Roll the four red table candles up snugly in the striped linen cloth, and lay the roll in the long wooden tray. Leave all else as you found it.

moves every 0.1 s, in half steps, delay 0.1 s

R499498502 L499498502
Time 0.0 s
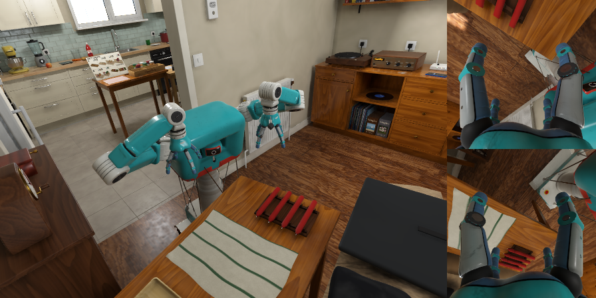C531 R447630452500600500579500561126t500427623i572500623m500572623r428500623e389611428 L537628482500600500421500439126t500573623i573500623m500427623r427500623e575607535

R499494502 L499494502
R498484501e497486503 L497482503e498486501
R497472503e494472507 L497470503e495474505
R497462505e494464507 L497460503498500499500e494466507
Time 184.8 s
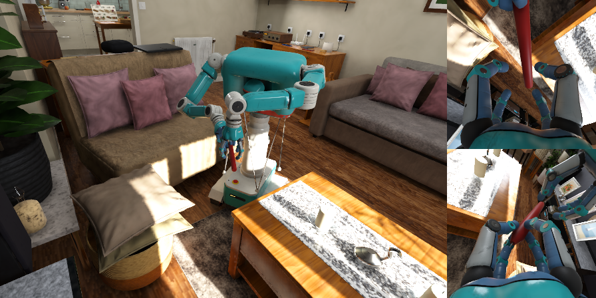C532 R521637484541537417409518463016t500485622i515500623m500515623r485500622e461635584 L521630456500600500573500568059t500536623i536500623m500464623r463500623e593574478

Ri470501478m501470478r528501481 L501496508 B515515470
Ri470501478m501470478r528501481 L502502501 B528513461
R500506493i470501478m501470478r528502481 B542511441
Ri470502478m501470478r528502481 L497506500 B552509424
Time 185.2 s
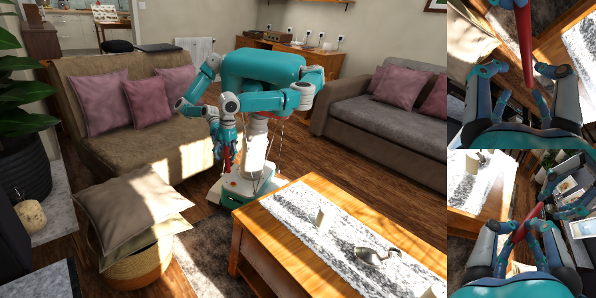C532 R516636479539537416408517465016t500485622i515500623m500515623r485500622e457635580 L515629451500600500574500567059t500536623i536500623m500464623r463500623e587574471

R499502502i470502478m501470478r528502481 B556506418
Ri470502478m501470478r528502481 B555503420
Ri470502478m501470478r528502481 B549501427
Ri470502478m501470478r528502481 B538499446
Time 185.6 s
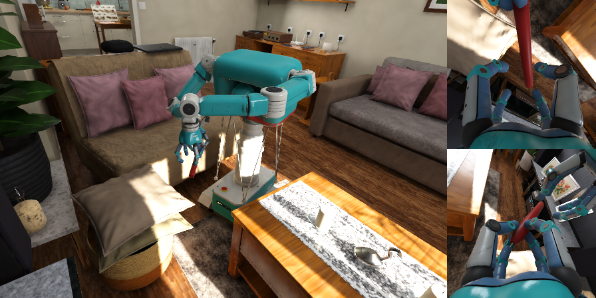C532 R483637470522537410403517483016t500485622i515500623m500515623r485500622e446635579 L477630442500600500586500551059t500536623i536500623m500464623r463500623e557574450

Ri470502478m501470478r528502481 B523497468
R508498501i470502478m501470478r528502481 L508498501
R509498499i470502478m501470478r528502481
Ri470502477m501470478r528502481 L507502498
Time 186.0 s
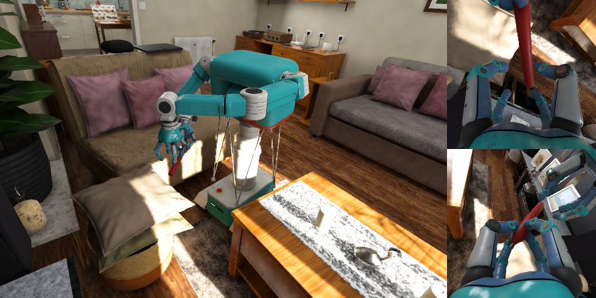C532 R472636470515537408402517491016t500485622i515500623m500515623r485500622e442635582 L463629443500600500590500544059t500536623i536500623m500464623r463500623e539574442

Ri470502477m501470478r528502481
Ri470502477m501470478r528502481
Ri470502477m501470478r528502481
Ri470502477m501470478r528502481
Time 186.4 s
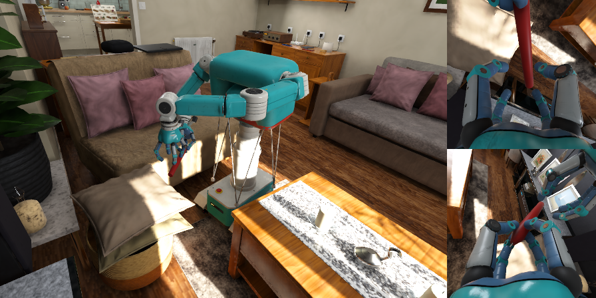C532 R472637469515537408402517491016t500485622i515500623m500515623r485500622e442635582 L463630442500600500590500544059t500536623i536500623m500464623r463500623e538574442

Ri470502477m501470478r528502481
Ri470502477m501470478r528502481
Ri470502477m501470478r528502481
R503500499i470502477m501470478r528502481e479488520 B500500500
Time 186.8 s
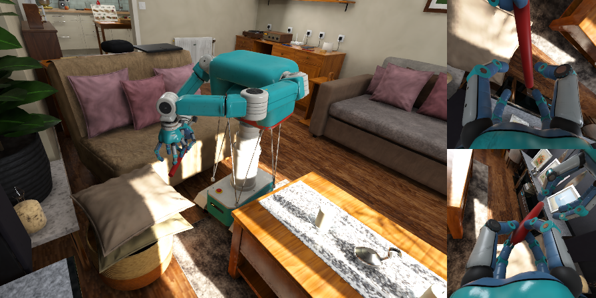C532 R472636469515537408402517491016t500485622i515500623m500515623r485500622e442635581 L463630442500600500590500545059t500536623i536500623m500464623r463500623e539574442

Ri470502477m501470478r528502481e459468516
Ri470502477m501470478r528502481e447454514
Ri470502477m501470478r528503481e448450512
Ri470502477m501470477r528503481e453450512
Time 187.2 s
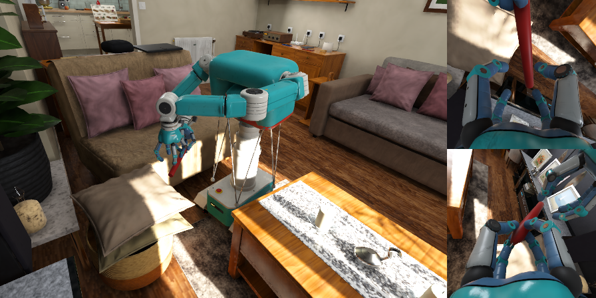C532 R472636469515537408402517491016t500485622i515500623m500515623r485500622e436630580 L463630442500600500590500545059t500536623i536500623m500464623r463500623e539574442

Ri470502477m501470477r528503481e463462513
Ri470502477m501470478r528503482
Ri470503477m501470478r528503481
Ri470503477m501470478r528503481
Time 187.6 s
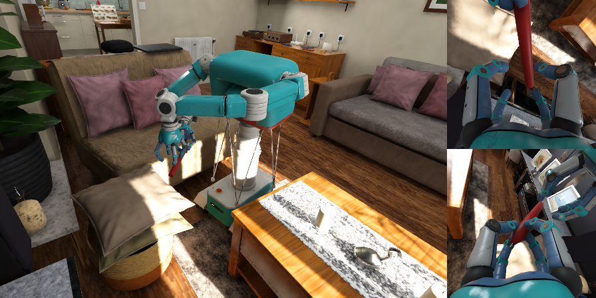C532 R472636469515537408402517491016t500485622i515500623m500515622r485500622e431622578 L464630442500600500590500545059t500536623i536500623m500464623r463500623e539574442

Ri470503477m501470478r528503481
Ri470503477m501470478r528503482
Ri470503477m501470478r528503482 L506478500
Ri470503477m501470478r528503482 L510442502500498500500
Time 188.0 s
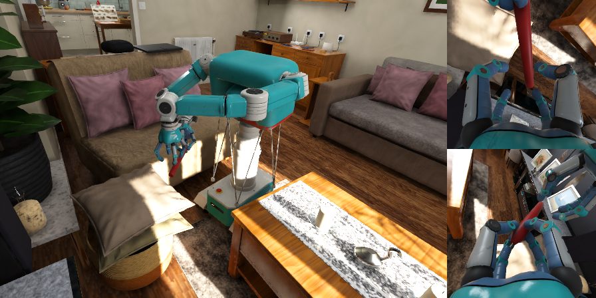C532 R472636469515537408402517491016t500485622i515500623m500515623r485500622e431622578 L464629442500600500590500545059t500536623i536500623m500464623r463500623e539574442

Ri470503477m501470478r528503482 L521424502500494500500
Ri470503477m501470477r528503481 L537430504500490500500
Ri470503477m501470477r528503481 L559444503500482500500
Ri470503477m501470478r528503482 L578454504500476500500
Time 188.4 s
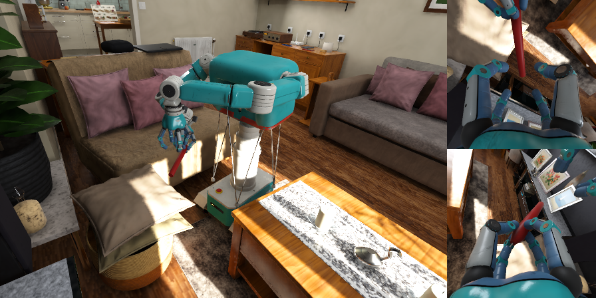C532 R472636469515537408402517491016t500485622i515500623m500515622r485500622e431622578 L469614442500600500587500550059t500536623i536500623m500464623r463500623e543566439

Ri470503477m501470478r528503482 L588462504500472500500
Ri470503477m501470477r528503481 L595466504502470501500
Ri470503477m501470477r528503481 L595466503502470501500
Ri470503477m501469478r528503482 L595468503503470499500
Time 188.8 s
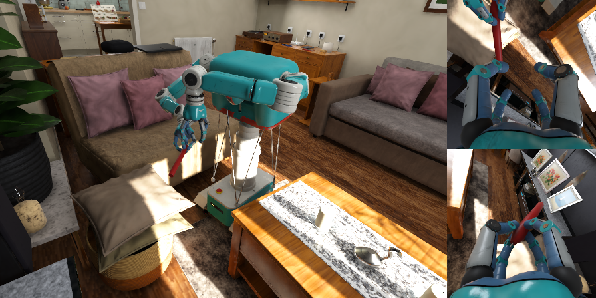C532 R472636469515537408402517490016t500485622i515500623m500515622r485500622e431622578 L488605443499600499574501567059t500536623i536500623m500464623r463500623e560561429

Ri470503477m501469478r528503482 L595468504501470498500
Ri469503477m501469478r528503482 L592470506501472498500
Ri469503477m501469478r528503482 L566478506500480500500
Ri469503477m501469478r528503482 L529492503500490500500
